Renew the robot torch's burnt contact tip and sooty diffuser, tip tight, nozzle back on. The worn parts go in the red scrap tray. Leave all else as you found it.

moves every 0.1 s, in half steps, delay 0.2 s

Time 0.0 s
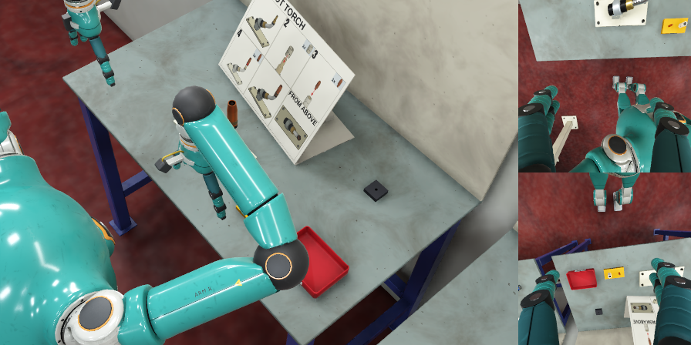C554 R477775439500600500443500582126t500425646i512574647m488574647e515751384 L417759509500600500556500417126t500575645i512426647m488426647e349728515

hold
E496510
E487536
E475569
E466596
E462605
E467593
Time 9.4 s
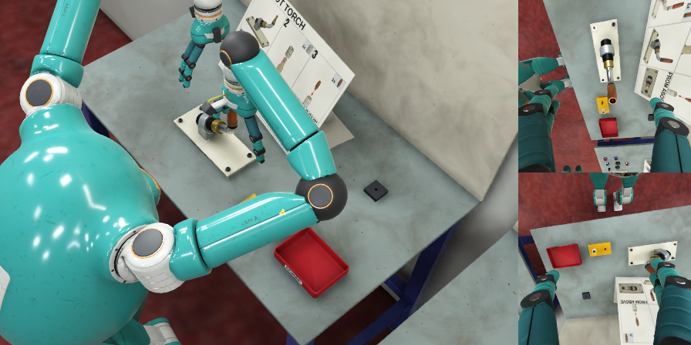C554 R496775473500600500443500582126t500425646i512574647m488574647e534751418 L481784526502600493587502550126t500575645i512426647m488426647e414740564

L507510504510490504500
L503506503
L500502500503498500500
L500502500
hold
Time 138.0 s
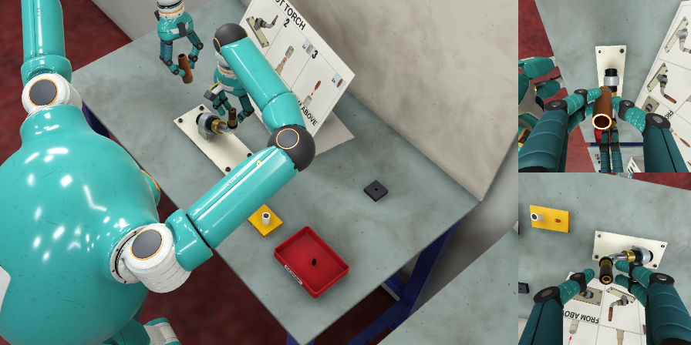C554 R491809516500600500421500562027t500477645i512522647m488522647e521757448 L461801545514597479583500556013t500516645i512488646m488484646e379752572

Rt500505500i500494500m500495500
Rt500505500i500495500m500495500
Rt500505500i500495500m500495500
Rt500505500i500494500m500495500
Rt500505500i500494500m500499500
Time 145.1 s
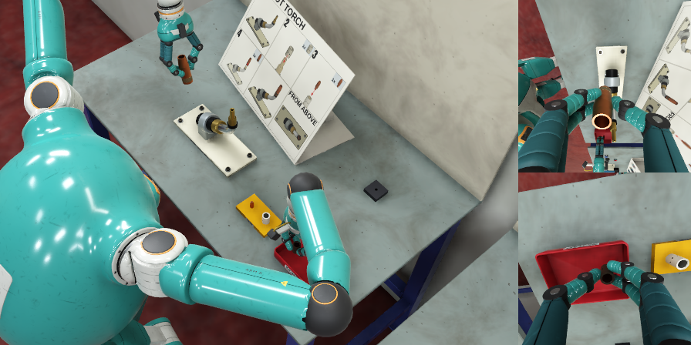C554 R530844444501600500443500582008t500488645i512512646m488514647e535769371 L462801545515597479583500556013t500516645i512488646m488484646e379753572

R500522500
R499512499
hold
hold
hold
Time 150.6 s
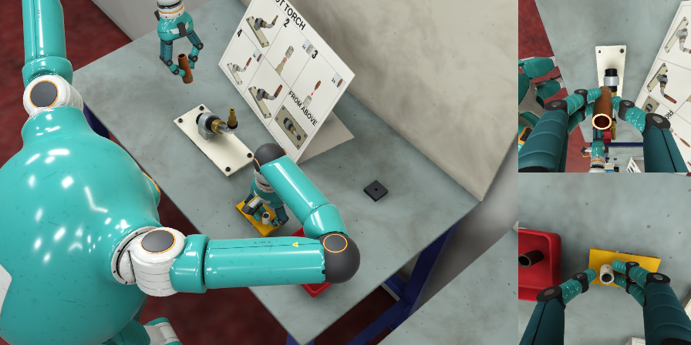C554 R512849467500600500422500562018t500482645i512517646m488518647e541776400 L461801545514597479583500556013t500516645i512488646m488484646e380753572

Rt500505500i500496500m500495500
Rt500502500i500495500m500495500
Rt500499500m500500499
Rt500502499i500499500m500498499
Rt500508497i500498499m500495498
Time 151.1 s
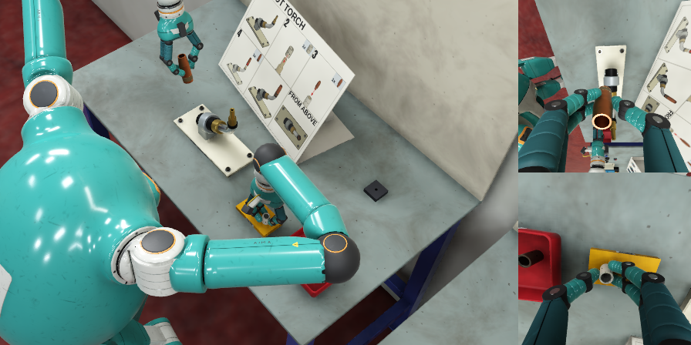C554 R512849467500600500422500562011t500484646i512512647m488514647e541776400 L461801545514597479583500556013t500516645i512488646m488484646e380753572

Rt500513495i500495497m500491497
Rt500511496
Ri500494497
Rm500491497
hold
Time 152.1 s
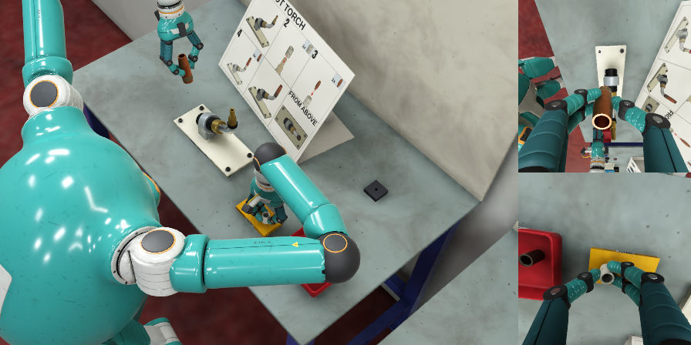C554 R512847467500600500422500562008t500487645i512512646m488514647e541775399 L461801545514597479583500556013t500516645i512488646m488484646e380753572

R500470500t500511496
R500466500i500493497m500489496
R501464501t500511495
R500464503t500512495
R497464509i500493497
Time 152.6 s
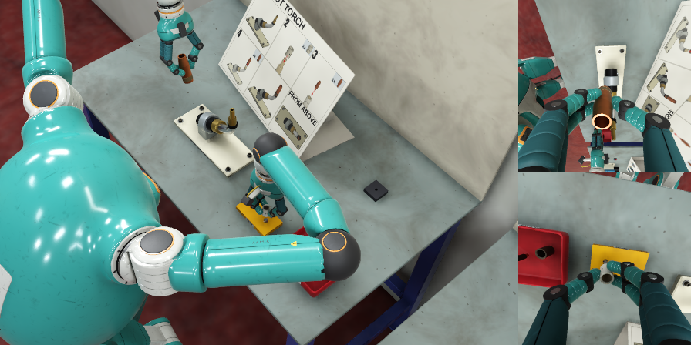C554 R512839467500600500422500562008t500487645i512511646m488514647e541771399 L461801545514597479583500556013t500516645i512488646m488484646e380753572

R496462513
R493462516i500492497m500488495
R492460520
R492460526
R491460530
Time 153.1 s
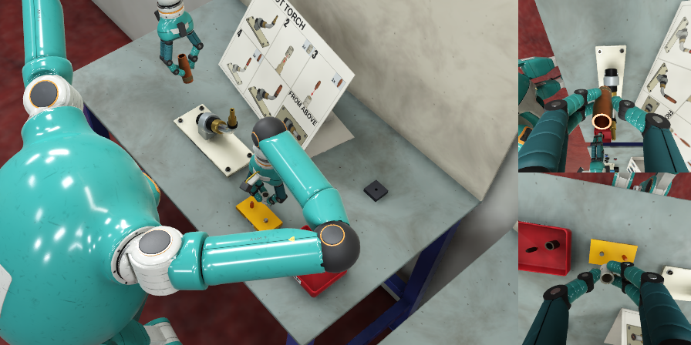C554 R511828471500600500422500562008t500487645i512511646m488514647e540767402 L461801545514597479583500556013t500516645i512488646m488484646e380753572

R490462534
R488462536e491476536
R487462537 Le500500500
R486460536e490476537
R487468534
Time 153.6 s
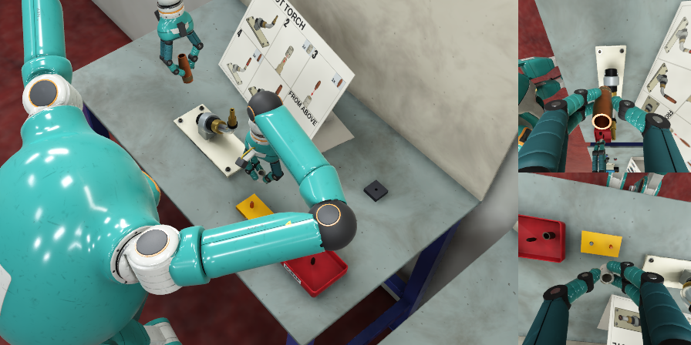C554 R508817480500600500422500562008t500487645i512511646m488513647e538761411 L462801545515597479583500556013t500516645i512488646m488484646e379752571

R487460537
R485470533
R485468533
R487468534
R487470537
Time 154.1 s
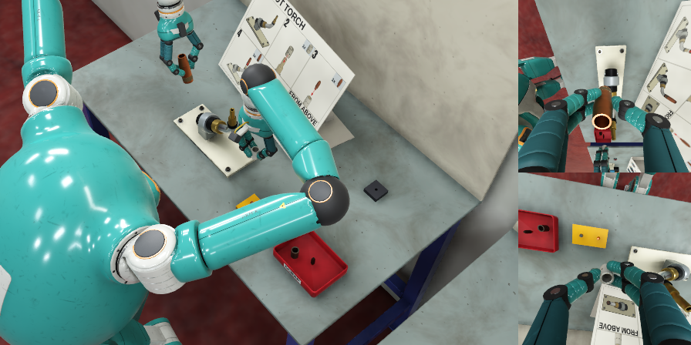C554 R504809489500600500422500563008t500487645i512511646m488513647e535757421 L461801545514597479583500556013t500516645i512488646m488484646e380753572

R484470540
R484472540
R481474540
R480478539
R480482536e477484533
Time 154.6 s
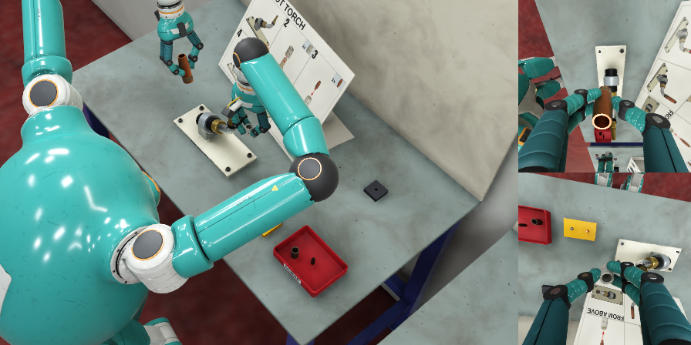C554 R500801500500600500422500562008t500487645i512511646m488513647e530753432 L461801545514597479583500556013t500516645i512488646m488484646e380753572

R481486535
R481490535
R483496533
R481500535
R480504533
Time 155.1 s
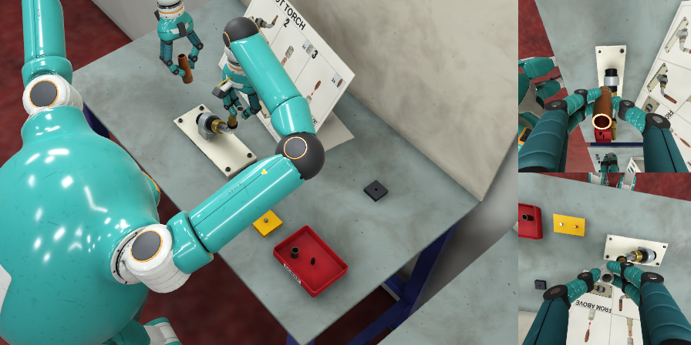C554 R495798509500600500422500562008t500487645i512511646m488513647e524751441 L461801545514597479583500556013t500516645i512488646m488484646e380753572

R481506529
R485508522
R493514513
R497518506
R500512500
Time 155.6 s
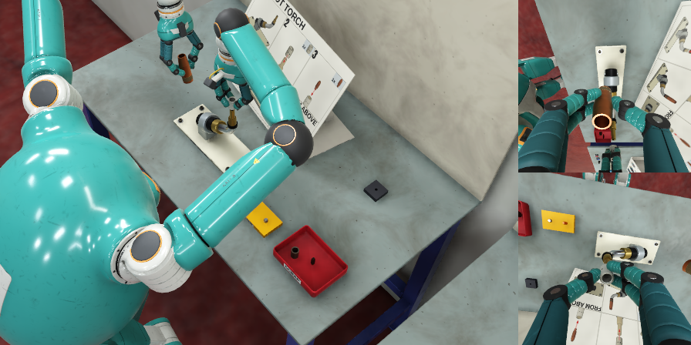C554 R491799516500600500422500562008t500487645i512511646m488513647e520752448 L461801546514597479583500556013t500516645i512488646m488484646e380753572

R500504500
hold
hold
R500502500
R501502501
R500502503
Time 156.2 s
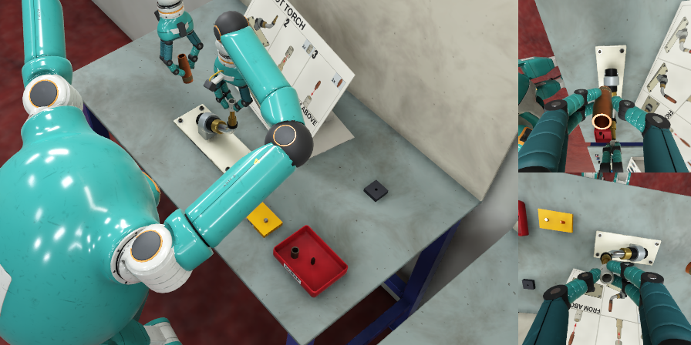C554 R491801516500600500422500562008t500487645i512511646m488513647e520753448 L461801545514597479583500556013t500516645i512488646m488484646e380753572

R500502503
hold
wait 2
R499502499
hold
hold
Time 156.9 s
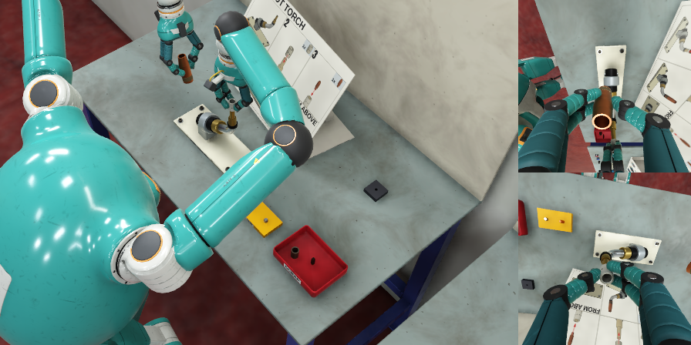C554 R491802517500600500422500562008t500487645i512511646m488513647e520754448 L461801545514597479583500556013t500516645i512488646m488484646e380753572

R500504500
hold
R500506500
R500506500
R500506500
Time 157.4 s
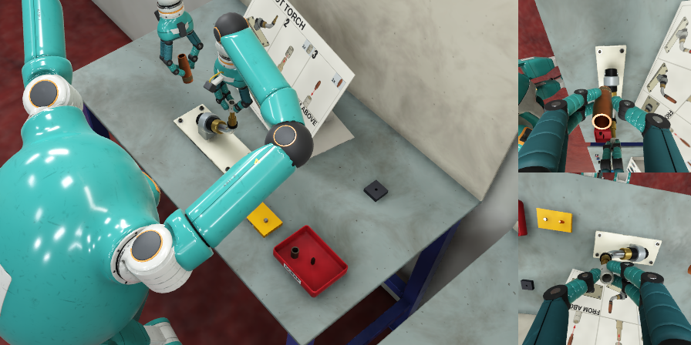C554 R491803517500600500422500562008t500487645i512511646m488513647e520754448 L461801545514597479583500556013t500516645i512488646m488484646e380753572

R500506500
R500508500e500496497
R500510500
R500508500
R500508500
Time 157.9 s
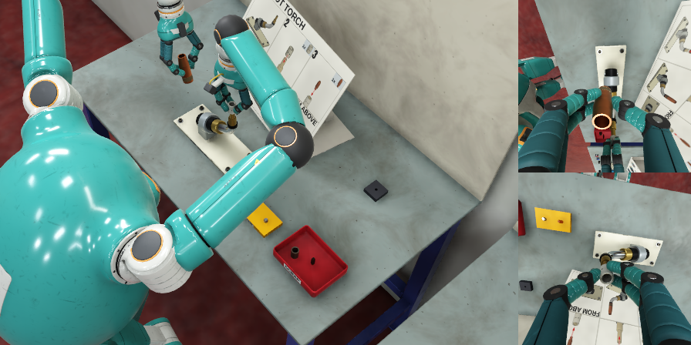C554 R491805517500600500422500562008t500487645i512511646m488513647e520754448 L461801545514597479583500556013t500516645i512488646m488484646e380753572

R500510500
R500510500
R500510500
R500508500
R500508500
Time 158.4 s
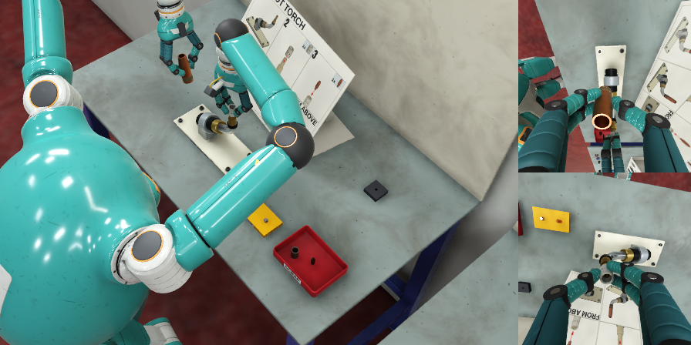C554 R491807517500600500422500562008t500487645i512511646m488513647e521755448 L461801545514597479583500556013t500516645i512488646m488484646e380753572

R500506500
R500506500
R499504499
R499504499
R501504499
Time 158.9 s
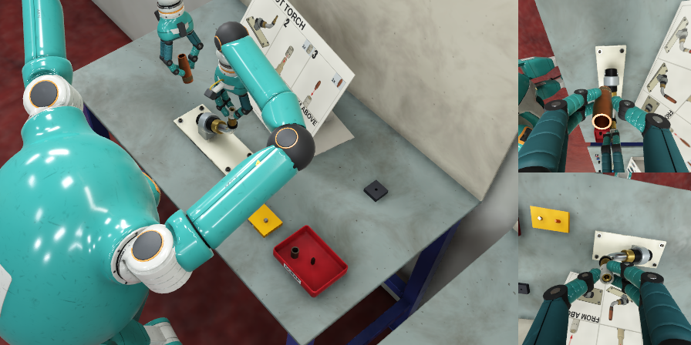C554 R491809517500600500422500562008t500487645i512511646m488513647e521756448 L461801545514597479583500556013t500516645i512488646m488484646e380753572

R501504499i500493498
R500504500
R500506500
hold
hold
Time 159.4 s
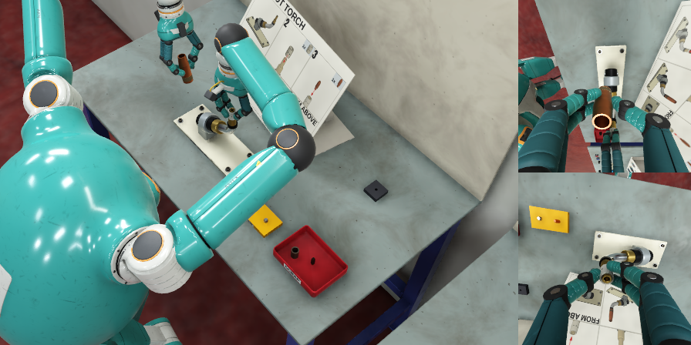C554 R491810516500600500422500562008t500487645i512511646m488513646e521757448 L461801545514597479583500556013t500516645i512488646m488484646e380753572

R500500500
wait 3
Rt500510495i500494497m500490496
Rt500504498i500498499m500496498
Rt500499500i500501500m500501500
Rt500498500i500502500m500502500
Rt500497500i500503500m500503500
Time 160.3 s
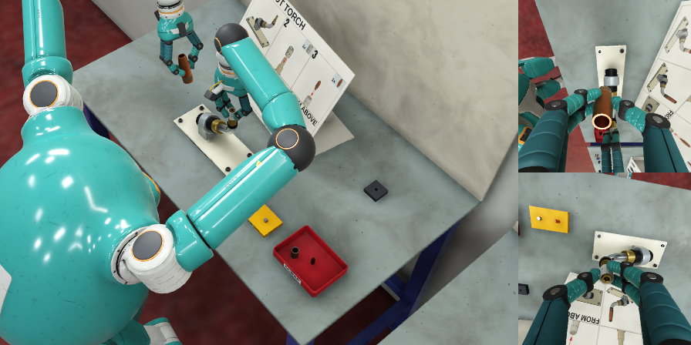C554 R491810517500600500422500562010t500486645i512512646m488515646e521757448 L461801545514597479583500556013t500516645i512488646m488484646e380753572

Rt500496500i500504500m500504500
Rt500491500i500511500m500509500
Rm500507500
Rt500495500i500507500m500504500
hold
hold
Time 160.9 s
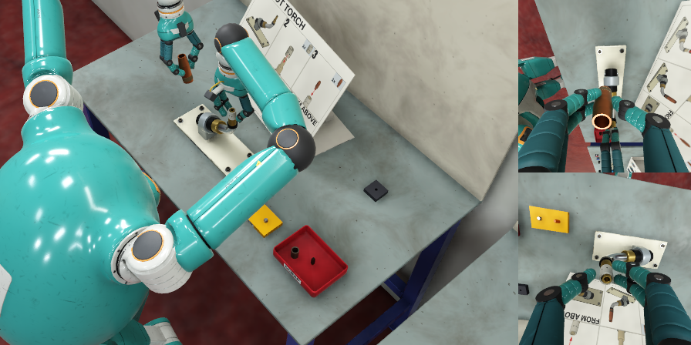C554 R491810516500600500422500562028t500477645i512522646m488523647e521757448 L461801545514597479583500556013t500516645i512488646m488484646e380753572

hold
R500490500
R501480499500498500500
R501474499500496500500
R503472497500496500500t500501500
R508472486500492500500i500499500
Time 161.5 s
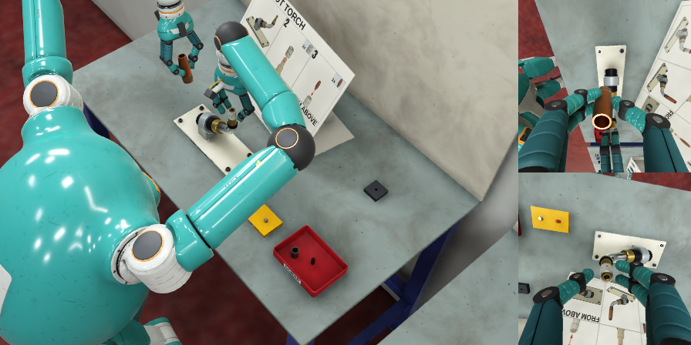C554 R491807516500600500421500562030t500476645i512523646m488523647e521755448 L461801545514597479583500556013t500516645i512488646m488484646e380753572

R515476473500488500500i500501500
R520484464500486500500t500504499i500498500m500497499
R521494463500484500500t500501500i500501500m500499500
R521504460500480500500t500503499i500498500m500497500
R518512457500478500500t500499500i500501500m500501500e524504460
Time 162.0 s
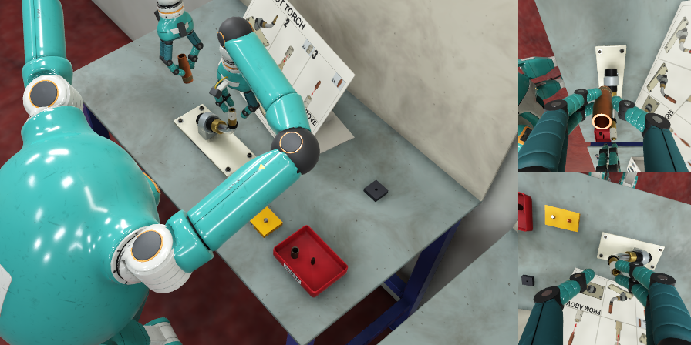C554 R494801510500600500416500554026t500478645i512522646m488522646e525754441 L461801545514597479583500556013t500516645i512488646m488484646e380753572

R517522456500478500500t500503500i500498500m500498500 Le500500500
R517528453499478499500t500499500i500501500m500501500
R516530454500478500500t500502500i500498500m500497500
R514540453499478501500t500499500m500499500
R511540456500476500500
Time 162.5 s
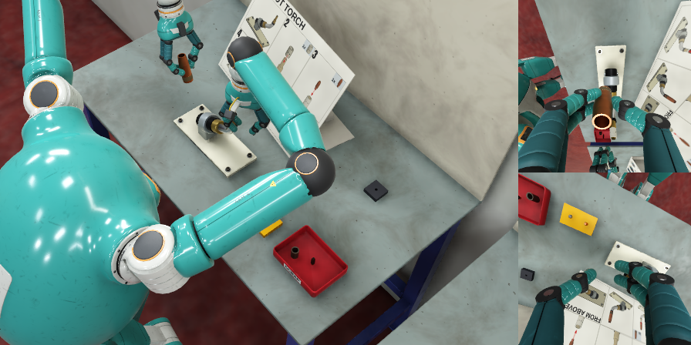C554 R499806498501600500407500536024t500480645i512522646m488521646e532757430 L461801545514597479583500556013t500516645i512488646m488484646e380753572

R509542462500476500500
R507542466500476500500
R508542469500476500500
R506544473499476499500
R505546474497476500500t500499500i500501500
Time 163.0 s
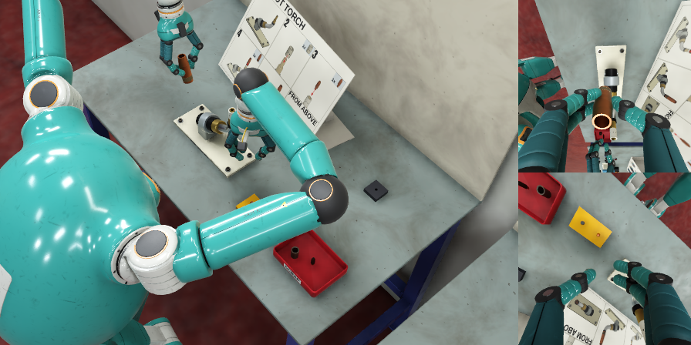C554 R502817488500600501401500514024t500479645i512520646m488520646e537764420 L461801545514597479583500556013t500516645i512488646m488484646e380753572

R502546477499476501500t500503500i500498500m500498500
R502546480500478500500t500501500i500499500m500500501
R501546484500478500500t500504499i500497499m500497499
R501546490500480500500t500499500i500500501m500501500
R500542494500482500500
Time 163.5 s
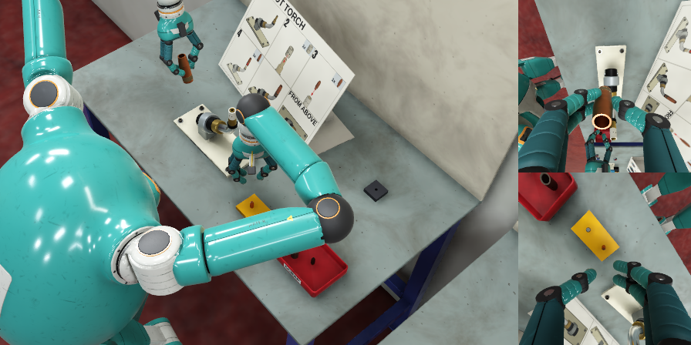C554 R503830481500600500400500492021t500481645i512519646m488519647e539771416 L461801545514597479583500556013t500516645i512488646m488484646e380753572

R500540494500486500500t500498501
R503538497500492500500
R503534500e501512499
R500530500
R500526500
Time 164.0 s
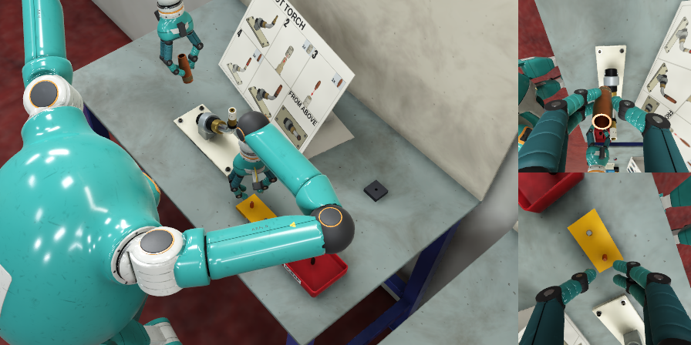C554 R503840480500600500402500480023t500479645i512520647m488519646e540777415 L461801545514597479583500556013t500516645i512488646m488484646e380753572

hold
hold
R500500500
hold
Rt500501500i500498499
